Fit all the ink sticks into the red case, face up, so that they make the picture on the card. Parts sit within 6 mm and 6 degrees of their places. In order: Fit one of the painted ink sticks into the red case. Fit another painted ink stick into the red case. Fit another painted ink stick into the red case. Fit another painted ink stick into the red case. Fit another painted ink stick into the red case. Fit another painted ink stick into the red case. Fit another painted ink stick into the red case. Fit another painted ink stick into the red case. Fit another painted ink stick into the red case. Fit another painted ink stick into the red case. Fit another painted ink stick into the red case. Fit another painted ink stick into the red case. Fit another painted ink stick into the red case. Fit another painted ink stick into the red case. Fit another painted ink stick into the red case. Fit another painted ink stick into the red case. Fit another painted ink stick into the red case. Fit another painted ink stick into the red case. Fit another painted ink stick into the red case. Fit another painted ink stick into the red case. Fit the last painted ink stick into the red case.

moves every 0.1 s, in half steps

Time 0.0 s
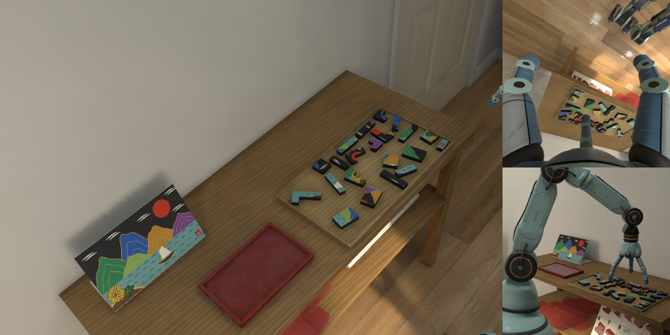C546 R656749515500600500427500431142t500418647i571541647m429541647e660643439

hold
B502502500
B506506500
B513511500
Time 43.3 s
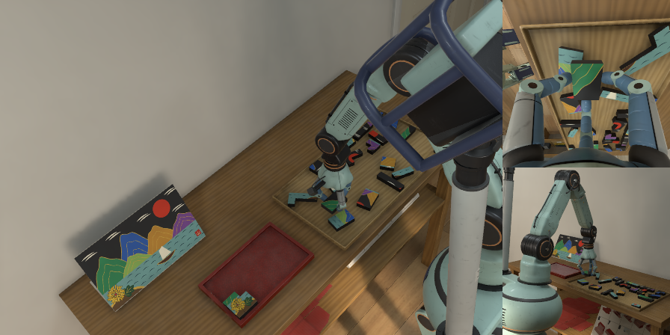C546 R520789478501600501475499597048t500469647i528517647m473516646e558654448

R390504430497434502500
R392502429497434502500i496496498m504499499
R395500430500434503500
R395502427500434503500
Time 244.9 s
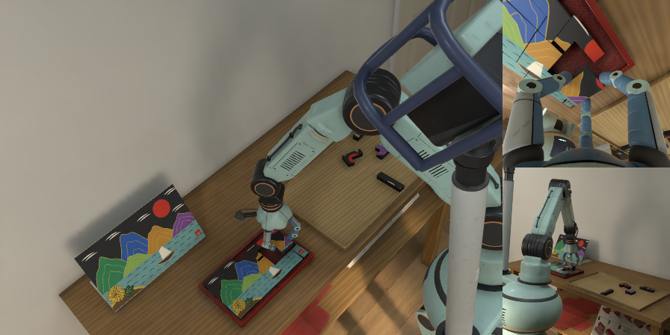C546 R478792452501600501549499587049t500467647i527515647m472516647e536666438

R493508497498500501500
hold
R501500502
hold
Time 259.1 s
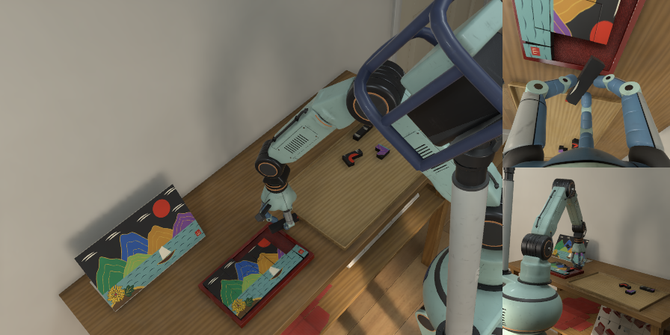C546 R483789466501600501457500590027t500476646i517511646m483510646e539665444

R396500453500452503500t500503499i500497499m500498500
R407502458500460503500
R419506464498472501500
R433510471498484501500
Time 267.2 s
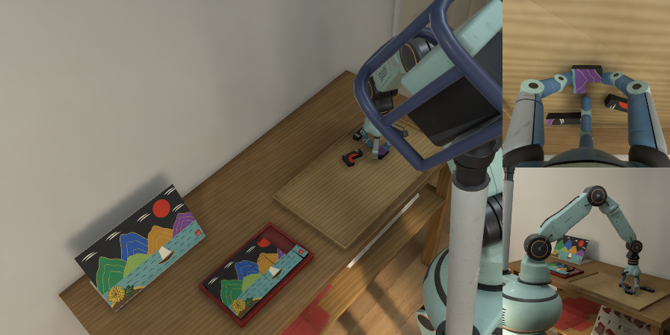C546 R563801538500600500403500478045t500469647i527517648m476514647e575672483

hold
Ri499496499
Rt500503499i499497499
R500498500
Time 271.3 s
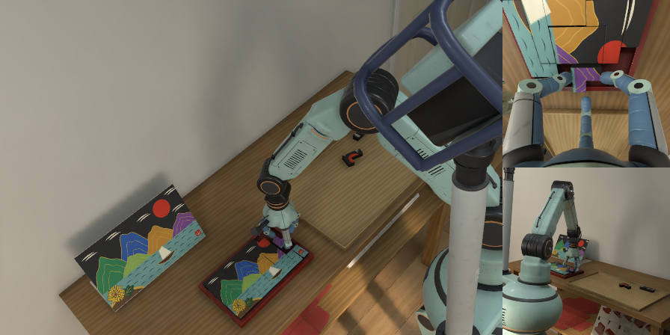C546 R483797457501600500477501597047t500468646i528516646m475514645e535668442

R499510498
R499508498
hold
hold
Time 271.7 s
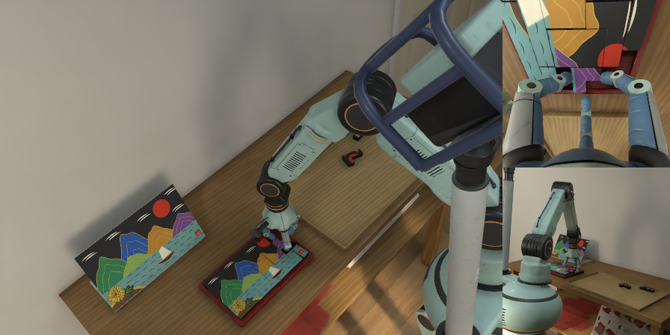C546 R482799457501600500477501597047t500468646i528516646m475514645e535668442

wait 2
Rt500501500i499498500
Rt500499500i499500500
Rt500498500i502501500m498501500
R500500500499500498500t500496500i504502500m496502500
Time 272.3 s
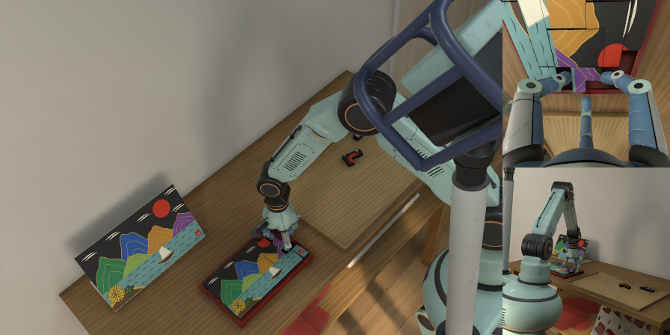C546 R482799457501600500477501597048t500467647i528517647m475514645e535668442

R498496501496500491500
R496492501495500482500m496502501
R496492501494500477500m497502501
R497494502494500477500m497502501
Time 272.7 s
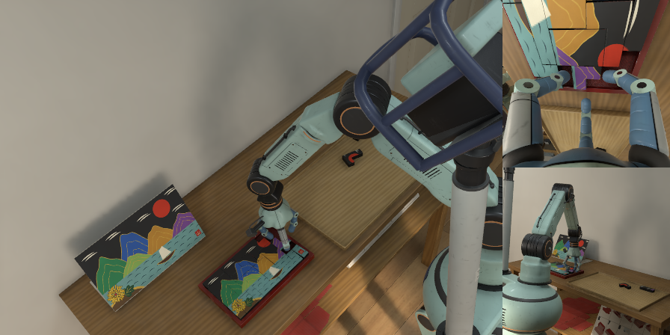C546 R482797457512599496477507597056t500463647i532518647m471517646e532672442

R499496506
R503500505499500496500m498501501
R508500497
R510500490
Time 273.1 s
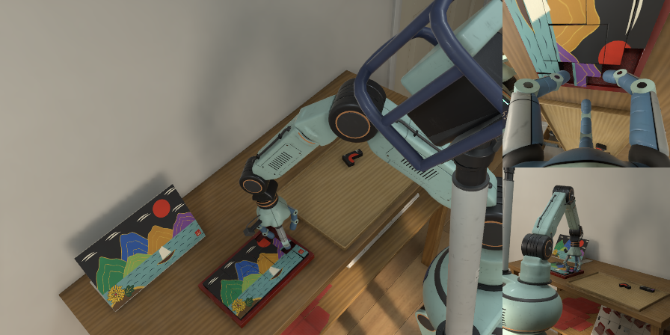C546 R483797457518598495478509597058t500463647i532518647m468518647e530674443

R511500488
R512500486
R512500486
R512500486
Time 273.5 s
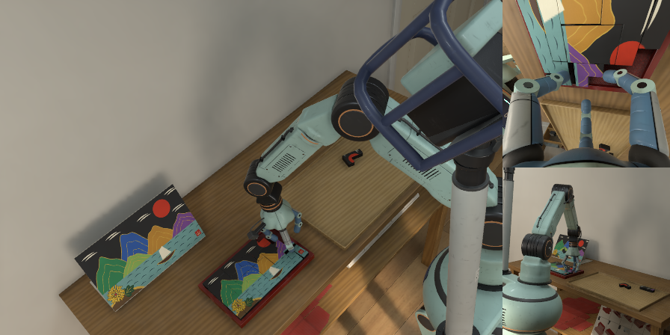C546 R486797454518598495478509597058t500463647i532519647m468518647e531672442

R509500491
R505500497
R502496499
R498492501
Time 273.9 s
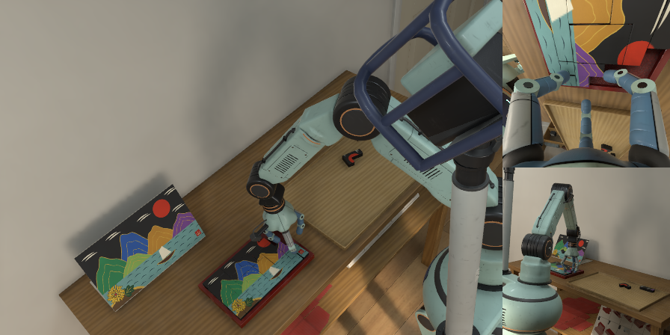C546 R487797453518598495478509597059t500463647i533519647m468518647e532671441

R497490502
R497488502
R497492502
hold
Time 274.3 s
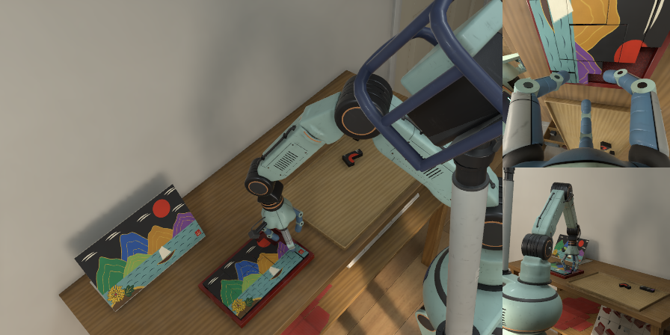C546 R486794454518598495478509597059t500463647i533519647m468518647e533670441

R500500500
hold
R501498502t500505500i496498500m505497500
R503490505
R509482513i496498500
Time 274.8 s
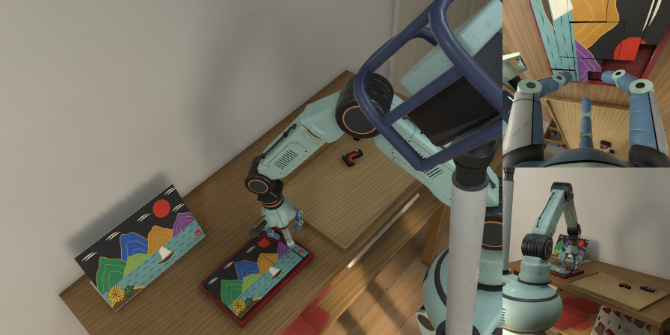C546 R486793454518598495478509597052t500467647i530517647m471517647e533669441

R524482537498496501500i497498499m503498499
R539486563498488504500t500504499i495497499m505497499
R555492586497470507500t500501500i499499500m501500500
R569496598496454508500m499501500
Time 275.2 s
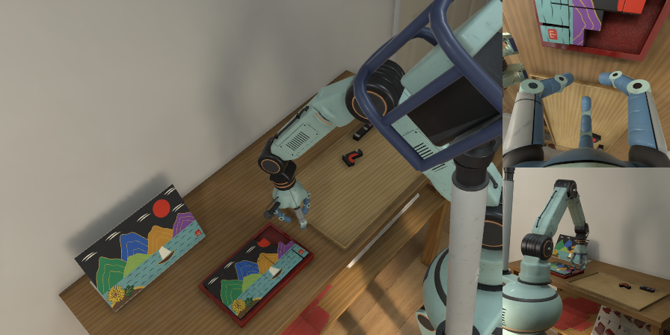C546 R496790469515599495462510592044t500470646i526515646m475514646e540666446

R575500604494446509500
R573502605495444511500t500499500
R575502604497444510500
R575500604500444510500
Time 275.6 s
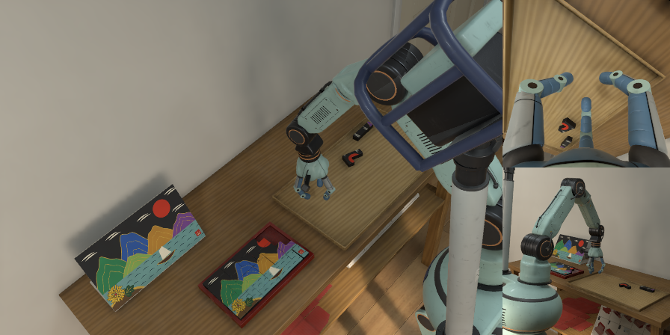C546 R512791493509600496427509568047t500469646i527515646m473516646e549663456

R575500604500444510500
R574500602501446509500
R570502600503446508500
R565504596502448506500
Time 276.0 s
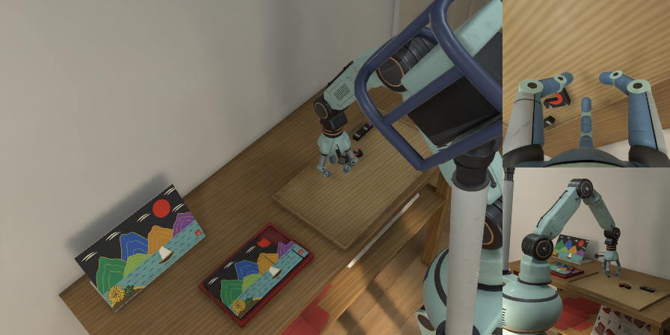C546 R528791515502600499406503533047t500469646i527515646m473516646e558664466

R554506584502458506500
R545510571503468505500
R535516554502480503500
R525522539
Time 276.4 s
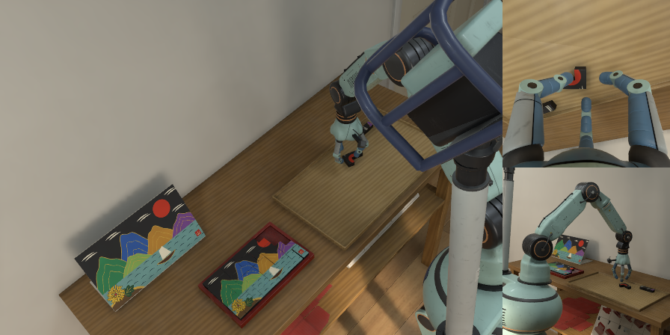C546 R537794529499600499401499514047t500469646i527515646m473516646e564668474

R514520524502498499500
R508516511
R501508504
hold
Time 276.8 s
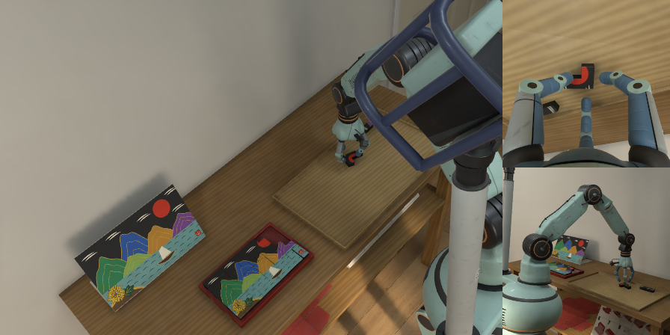C546 R538796532500600500401500513047t500469646i527515646m473516646e564671477

hold
hold
R500508500
R500518500
R500520500
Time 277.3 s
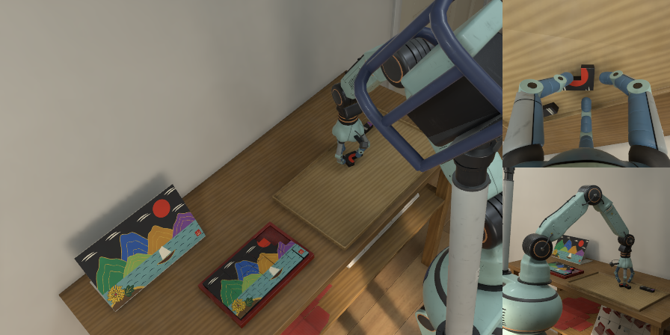C546 R538798532500600500401500513047t500469646i527515646m473516646e563672478

R499516498
R500512500
R500508500
hold
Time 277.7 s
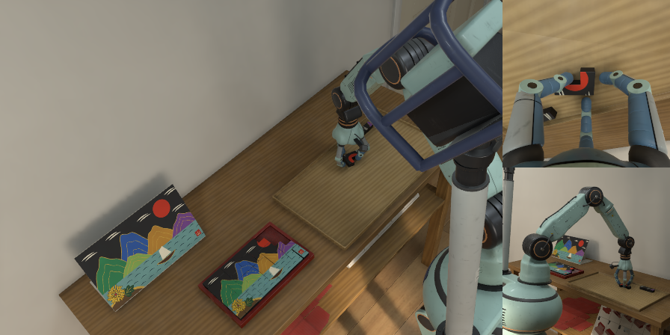C546 R538801532500600500401500513047t500469646i527515646m473516646e563674479

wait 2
Rt500504500i496498500m504498500
hold
Rt500504500i496498500
Rt500504500i496498500m504498500
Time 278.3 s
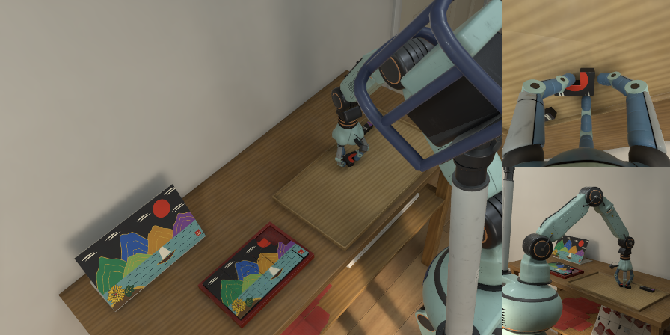C546 R538801532500600500401500513040t500472646i524514646m476514646e563674479

Rt500504500i496498500m503498500
Rt500504500i496498500m503498500
Rt500504500i496498500m504498500
Rt500504500i496498500m503498500
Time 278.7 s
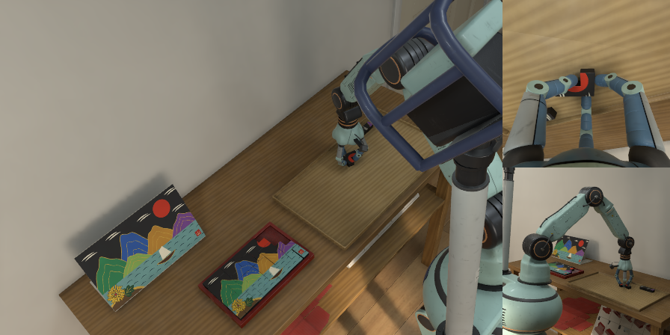C546 R538801531500600500401500513031t500477646i520512647m479512646e563674479

Rt500505500i496498500m501499500
Rt500499500i496497500m499500500
Ri498499500
Rt500503499i497498499m504497499
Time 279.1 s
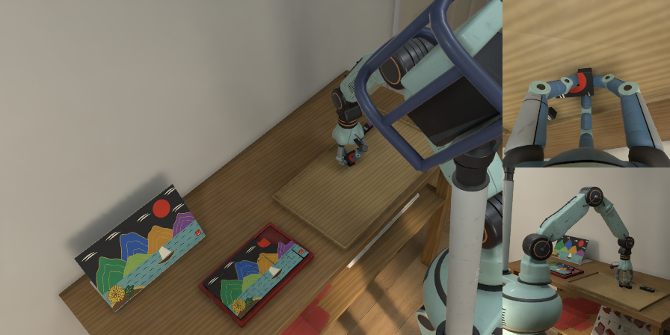C546 R538801531500600500401500513028t500478647i517510647m479512647e563674479

Ri498499498m504498499
Rt500504499
Ri498498498
Ri497498499m503498499
hold
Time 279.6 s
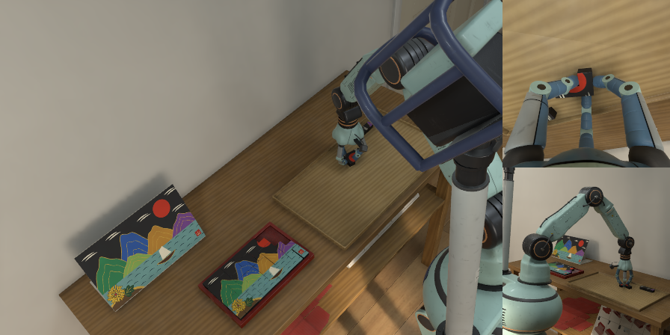C546 R538801532500600500401500513026t500479647i517510646m481512647e563674479

R502494499
R502484499
R494466492500502500500
R483446483500504500500
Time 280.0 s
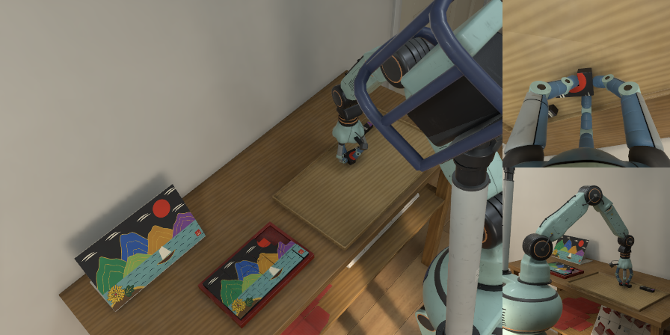C546 R538798531500600500401500514026t500479647i517510646m481512647e563671477

R460448464500516500500
R435470438500534500500
R416490422500546500500
R410500417500550500500
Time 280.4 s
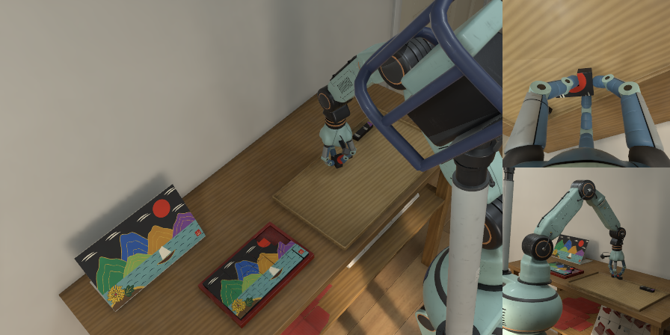C546 R525790519500600500406500535026t500479647i517510646m481512647e559665468

R408500413498552501500
R412500413498552501500
R413500414498552501500
R412498415498552501500
